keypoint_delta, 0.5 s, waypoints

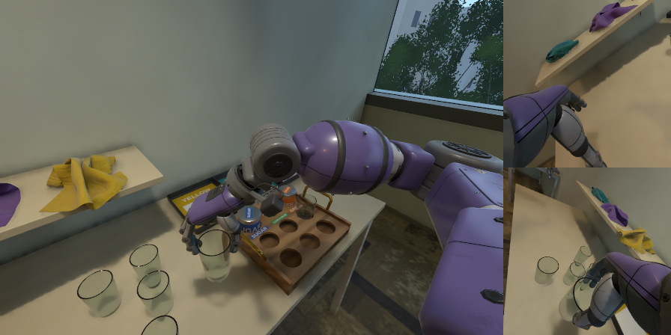R -73 328 273, 0 100 0, -100 0 6, 55, tips 15 11 124, 24 81 125, 6 81 125, -10 42 56. L -534 319 -172, 0 100 0, 66 0 -75, 96, tips 15 12 123, 21 -106 124, 4 -106 125, -13 -107 122. Base. Head -41 29. Camera 1321, 0 49 87, 100 0 0

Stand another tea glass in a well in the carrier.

R623496644485500506514501497t500512499i499495500m500493499r500500500 L500500500 B500500500
